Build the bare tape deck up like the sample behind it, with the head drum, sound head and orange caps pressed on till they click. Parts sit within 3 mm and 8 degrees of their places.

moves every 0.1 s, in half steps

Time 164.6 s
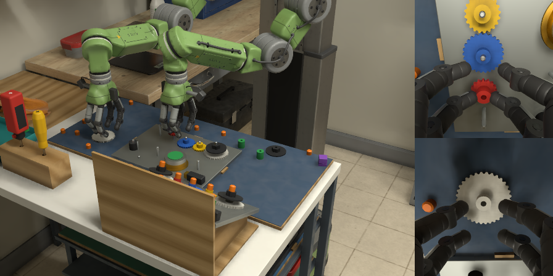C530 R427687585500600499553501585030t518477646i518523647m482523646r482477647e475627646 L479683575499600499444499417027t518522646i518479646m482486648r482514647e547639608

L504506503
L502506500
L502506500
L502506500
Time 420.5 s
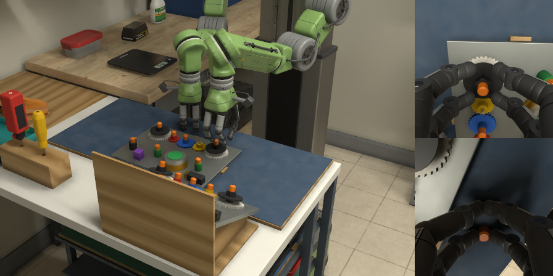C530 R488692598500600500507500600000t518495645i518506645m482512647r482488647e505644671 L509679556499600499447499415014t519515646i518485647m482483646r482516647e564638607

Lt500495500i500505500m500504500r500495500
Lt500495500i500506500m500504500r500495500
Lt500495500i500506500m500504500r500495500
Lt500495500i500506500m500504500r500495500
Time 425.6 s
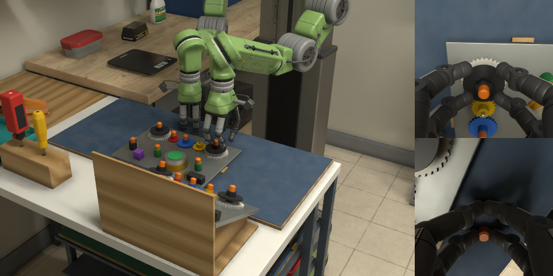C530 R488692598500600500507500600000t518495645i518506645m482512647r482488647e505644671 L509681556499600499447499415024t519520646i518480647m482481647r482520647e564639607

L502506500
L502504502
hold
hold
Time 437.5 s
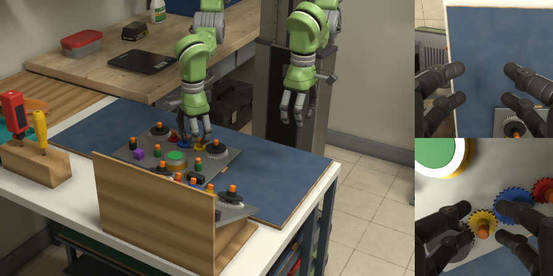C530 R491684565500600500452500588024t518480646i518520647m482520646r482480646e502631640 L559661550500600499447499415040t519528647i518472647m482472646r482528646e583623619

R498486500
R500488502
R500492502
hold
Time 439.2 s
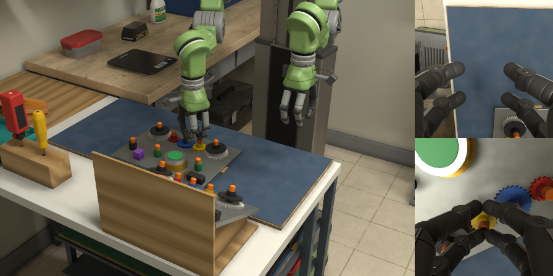C530 R491682565500600500452500588000t518492647i518506647m482508647r482494647e502630640 L559661550500600499447499415040t519528647i518472647m482472646r482528646e583623619

Rt500501500i500498499m500499499r500502499
Rt500505498i500492496m500493497r500508496
Rt500509496i500485493m500487494r500514494
Rt500512494i500481491m500483492r500518491
Ri500482491m500483492
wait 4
R500500502
R500502502
R500502502
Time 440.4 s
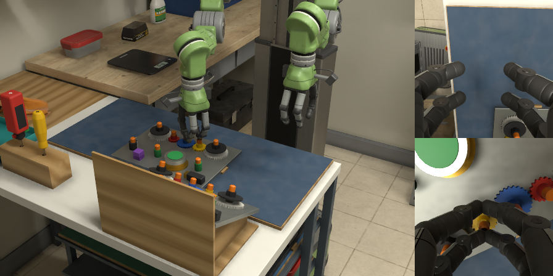C530 R491682565500600500452500588000t518494646i518504646m482507646r482496646e502630640 L559661550500600499447499415040t519528647i518472647m482472646r482528646e583623619

R500502502
R500504502
hold
R499506504
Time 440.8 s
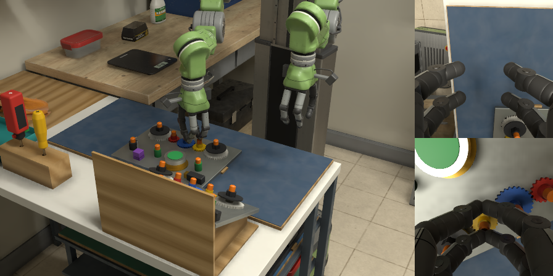C530 R491682565500600500452500588000t518494646i518504646m482507646r482496646e502630640 L559661550500600499447499415040t519528647i518472647m482472646r482528646e583623619

hold
R499508504r500516492
R499510504
R499512506
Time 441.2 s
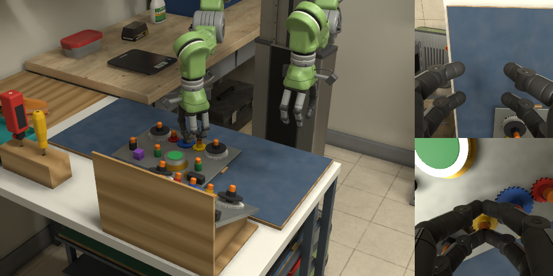C530 R491683565500600500452500588000t518494646i518504646m482507646r482496646e502630640 L559661550500600499447499415040t519528647i518472647m482472646r482528646e583623619

hold
R499512504
R499514504
hold
R497516504
R497518504 L500500500
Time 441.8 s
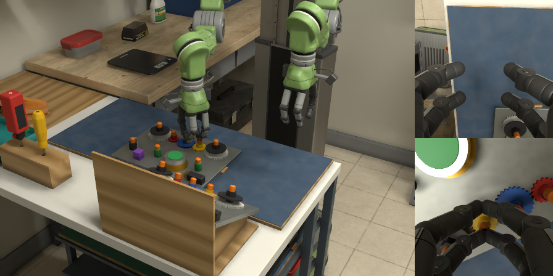C530 R491683565501600500452500588000t518494646i518504646m482507646r482496646e501630639 L559661550500600499447499415040t519528647i518472647m482472646r482528646e583623619

R500500500500500500500
R500500502
hold
R499500504500500502500 L499498504
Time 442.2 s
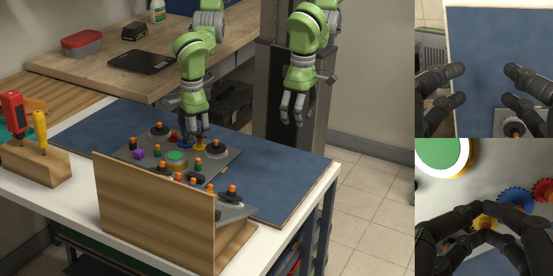C530 R491683564501600500452500588000t518494646i518504646m482507646r482496646e501630639 L558661549500600499447499415040t519528647i518472647m482472646r482528646e583623619

hold
hold
hold
R499500504t500507496i500488493m500488494r500511494
Rt500497499i500502498m500500498r500498498
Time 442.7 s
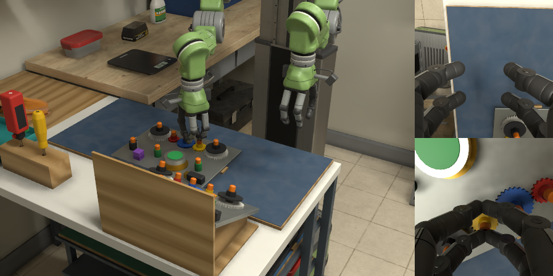C530 R491683564501600500452500588000t518493646i518504646m482507646r482496646e502630639 L559661550500600499447499415040t519528647i518472647m482472646r482528646e583623619

Rt500489500i500513500m500511500r500487500
Rt500488501i500515501m500513501r500485501
Rt500491501
Rr500494501
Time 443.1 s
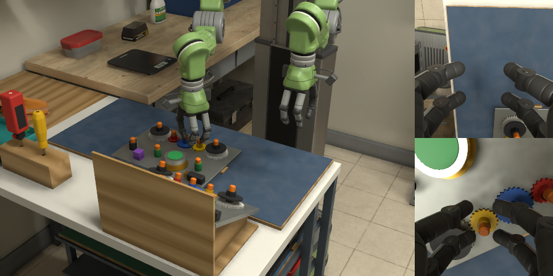C530 R491683565500600500452500588021t518481647i518518647m482518646r482482647e502630640 L558661550500600499447499415040t519528647i518472647m482472646r482528646e583623619

hold
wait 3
R501502504
R501506504
R499508504
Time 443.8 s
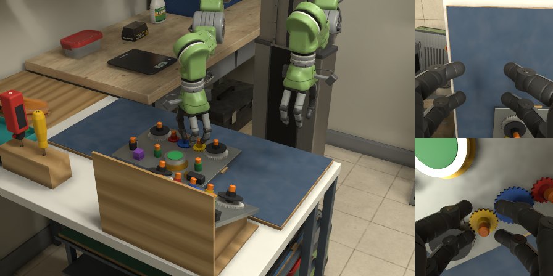C530 R491684565500600500452500588023t518481647i518519647m482519647r482481647e502631640 L558661550500600499447499415040t519528647i518472647m482472646r482528646e583623619

R500508502
R500508502
R500506502
hold
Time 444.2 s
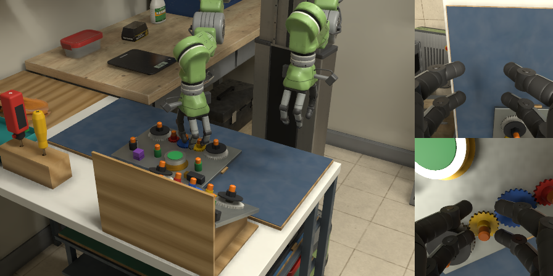C530 R491686565500600500452500588023t518481647i518519647m482519647r482481647e502631640 L558661550500600499447499415040t519528647i518472647m482472646r482528646e583623619

hold
Rt500502500i500498500m500498500r500502500
Rt500505500i500494500m500495500r500505500
Rt500505500r500505500
Rt500505500i500494500m500495500r500505500
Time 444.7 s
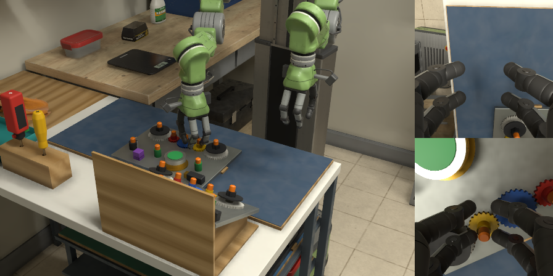C530 R491686565500600500452500588013t518486647i518515647m482515647r482485647e502631640 L558661550500600499447499415040t519528647i518472647m482472646r482528646e583623619

Rt500505500i500494500m500495500r500505500
Rt500505500i500494500m500495500r500505500
Rt500505500i500494500m500499500r500501500
Rt500505500i500494499m500500499r500500499
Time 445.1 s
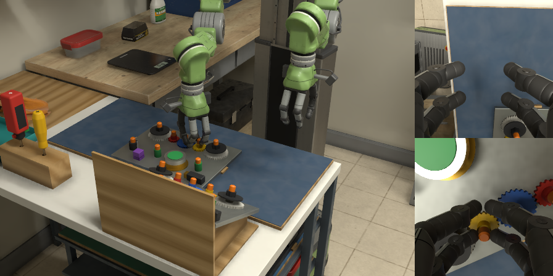C530 R491685565500600500452500588000t518492647i518508647m482514647r482486648e502631640 L559661550500600499447499415040t519528647i518472647m482472646r482528646e583623619

Rt500505500m500500499
Rt500502498i500495497m500492497r500508497
Rt500505496i500491495m500487495r500514495
Rm500487496
hold
Rt500505498i500492497
hold
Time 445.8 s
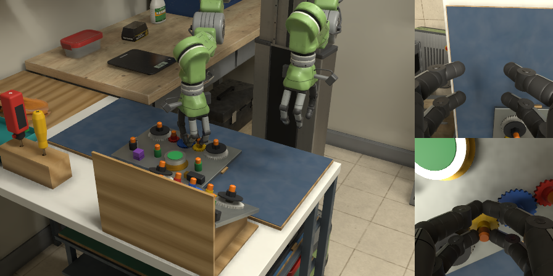C530 R491686565500600500452500588000t518493645i518505645m482513647r482488647e502631640 L559661550500600499447499415040t519528647i518472647m482472646r482528646e583623619

hold
R502498502
R501498504
R501496504
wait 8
Rt500504498i500494497m500490496r500511496
Rt500497500i500503499m500497498r500503498
Rt500489500i500512500m500505499r500495499
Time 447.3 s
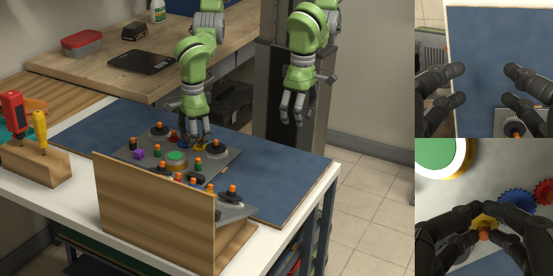C530 R491685565500600500452500588000t518492646i518505645m482513647r482487647e502631640 L558661550500600499447499415040t519528647i518472647m482472646r482528646e583623619

Rt500487501i500515501m500508500r500493500
Rm500508500r500492500
Rm500505500r500495500
Rr500498500
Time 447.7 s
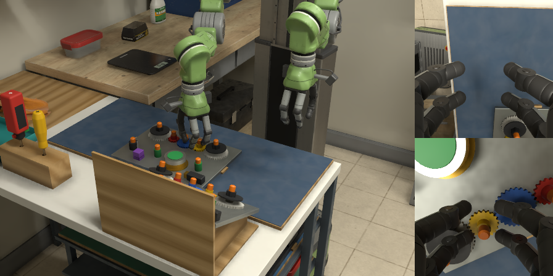C530 R491685565500600500452500588023t518480647i518519646m482520647r482480647e502631640 L559661550500600499447499415040t519528647i518472647m482472646r482528646e583623619

hold
hold
hold
R500492502
R500480502
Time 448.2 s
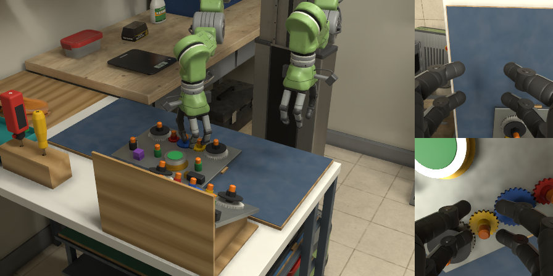C530 R491684565500600500452500588025t518479647i518520646m482521646r482479647e502631640 L558661550500600499447499415040t519528647i518472647m482472646r482528646e583623619

R500470502
R500464502500498502500
R499464504
R499466504500500500500
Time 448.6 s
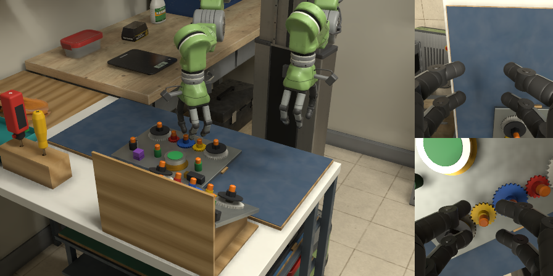C530 R491677565500600500451500587025t518479647i518520646m482521646r482479647e502629640 L559661550500600499447499415040t519528647i518472647m482472646r482528646e583623619

R500476502
R500490502
hold
hold
hold
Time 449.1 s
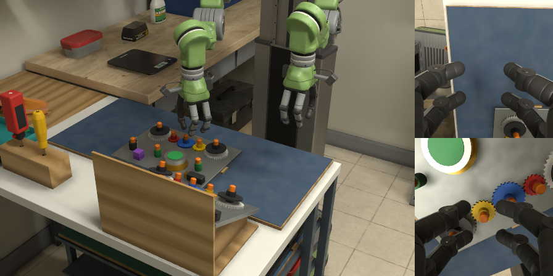C530 R491675565500600500452500587025t518479647i518520646m482521646r482479647e502628639 L558661550500600499447499415040t519528647i518472647m482472646r482528646e583623619

R497492504500504500500t500494500i500506500m500505500r500495500e498510498
R493484505500508500500t500489500i500512500m500511500r500489500
R487474508500516500500t500484500i500516500m500516500r500484500
R480464509500522500500t500483500i500518500m500518500r500482500
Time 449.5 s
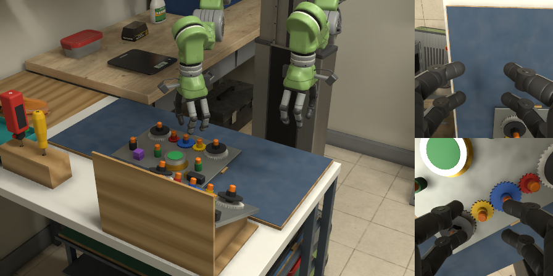C530 R489672565500600500458500591045t518469647i518530647m482530647r482470647e501628639 L559661550500600499447499415040t519528647i518472647m482472646r482528646e583624619

R471462515500528500500t500482500i500519500m500519500r500481500
R462460520500534500500t500482500i500519500m500519500r500481500
R454466521500534500500t500482500i500519500m500519500r500481500
R446476521500534500500t500483500i500518500m500518500r500481500
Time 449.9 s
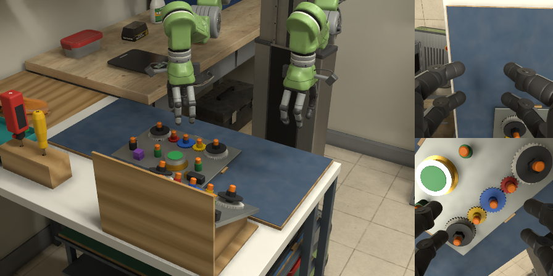C530 R483664568500600499477501597085t518449647i518550647m482550647r482450647e498626640 L559661550500600499447499415040t519528647i518472647m482472646r482528646e583624619

R443482523500536500500t500483500i500518500m500518500r500482500
R443482523500536500500r500488499
R443484523502534500500
R442484523502534500500
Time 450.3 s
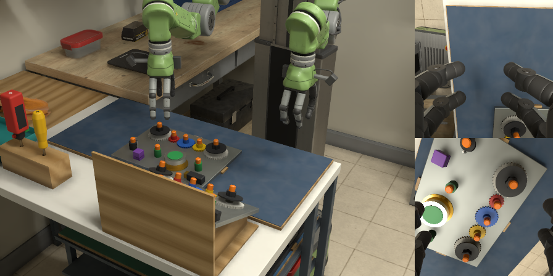C530 R471660572500600499504501600125t518430647i518570647m482570647r482430647e492624641 L558661550500600499447499415040t519528647i518472647m482472646r482528646e583624619

R442486523500536500500
R443486523500536500500
R445484523500534500500
R445482523500532502500
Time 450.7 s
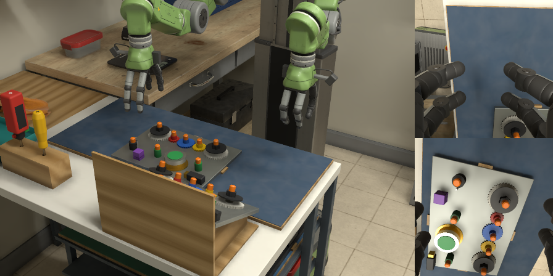C530 R456657577500600500534500594126t518429647i518571647m482571647r482429646e487622642 L558661550500600499447499415040t519528647i518472647m482472646r482528646e583624619

R454486521500530500500
R463490518500526500500
R472492512500518500500
R483492507500510500500
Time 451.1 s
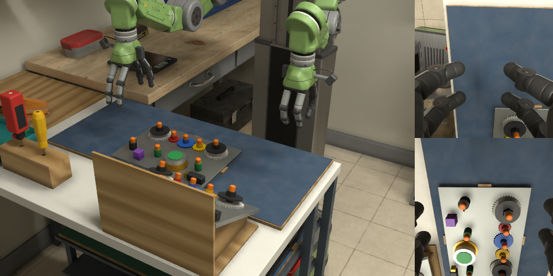C530 R447655580501600499552500586126t518429647i518571647m482571647r482429646e482621643 L558661550500600499447499415040t519528647i518472647m482472646r482528646e583624619

hold
R500498502500502502500
hold
Re505460507
